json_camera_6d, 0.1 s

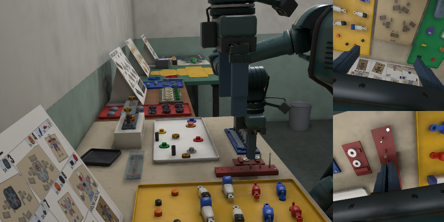R 229 117 966, 4 97 26, 2 26 -97, 3. L 99 -21 540, 4 97 26, -1 26 -97, 110. Base. Camera 429, -4 -97 -26
{"right": {"position": [0.229, 0.117, 0.966], "rotation": [0.999, -0.041, 0.008, 0.018, 0.258, -0.966], "gripper": 0.003}, "left": {"position": [0.099, -0.021, 0.540], "rotation": [0.999, -0.033, -0.019, -0.010, 0.259, -0.966], "gripper": 0.110}, "base": [0.000, 0.000, 0.000]}

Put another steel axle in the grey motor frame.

{"right": {"position": [0.229, 0.111, 0.965], "rotation": [0.999, -0.042, 0.008, 0.018, 0.258, -0.966], "gripper": 0.000}, "left": {"position": [0.099, -0.021, 0.540], "rotation": [0.999, -0.033, -0.019, -0.010, 0.259, -0.966], "gripper": 0.110}, "base": [0.000, 0.000, 0.000]}
